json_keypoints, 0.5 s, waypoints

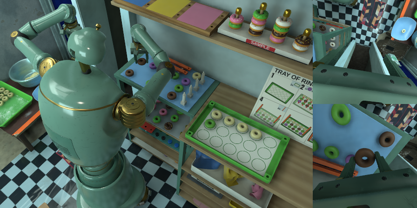R 544 51 98, 1 0 -100, -59 81 -1, 53. L 407 421 168, 0 0 -100, 1 100 0, 110. Base. Camera -355 -700 1105, 51 38 -77, 56 -83 -3
{"right": {"points": [542.1, 50.8, 218.0, 565.4, 21.4, 98.3, 522.2, 80.7, 97.8]}, "left": {"points": [406.8, 421.3, 288.5, 407.3, 485.9, 168.2, 406.4, 355.9, 168.8]}, "base": [0.0, 0.0, 0.000]}

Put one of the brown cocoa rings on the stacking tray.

{"right": {"points": [500.1, -135.5, 259.3, 520.6, -162.4, 139.3, 480.1, -107.9, 139.4]}, "left": {"points": [406.7, 420.8, 288.7, 407.2, 485.5, 168.5, 406.3, 355.5, 168.8]}, "base": [0.1, 0.3, 0.000]}
